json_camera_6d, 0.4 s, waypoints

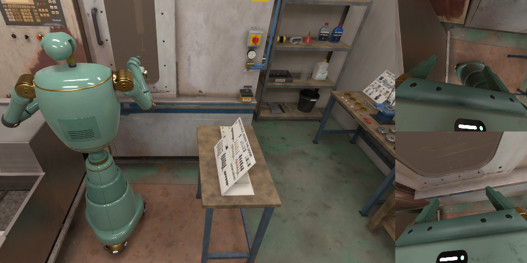R -445 -418 1807, -9 13 99, 100 -2 10, 110. L -910 -141 1707, -1 54 84, 99 9 -5, 110. Base. Camera 1991, 3 -80 -61
{"right": {"position": [-0.445, -0.418, 1.807], "rotation": [-0.035, -0.991, 0.131, 0.995, -0.022, 0.097], "gripper": 0.110}, "left": {"position": [-0.910, -0.141, 1.707], "rotation": [0.103, -0.835, 0.541, 0.995, 0.089, -0.051], "gripper": 0.110}, "base": [0.000, 0.000, 0.000]}

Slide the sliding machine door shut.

{"done": true}
